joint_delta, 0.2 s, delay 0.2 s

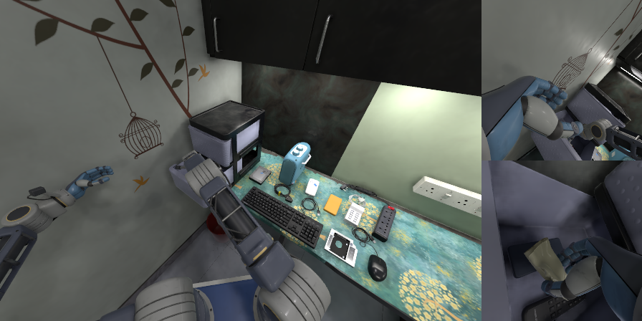R joints -34 70 -18 55 0 31 43, 855 157 127, -12 8 -99, 98 -17 -13, 37, tips 13 14 104, 17 62 105, 3 65 105, -11 58 102. L joints 102 90 93 94 -4 43 5, 631 434 405, 32 -95 0, -95 -32 0, 44, tips 12 -11 104, 18 -68 106, 3 -68 105, -11 -68 102. Torso joints 597. Camera 146 -10 837, 75 -10 -65, -13 -99 0

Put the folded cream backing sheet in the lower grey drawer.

R499493500504500503498498t500501500i500499500m500501500r500500500 L500493503499505501503501t500500500i500500500m500500500r500499500 T482
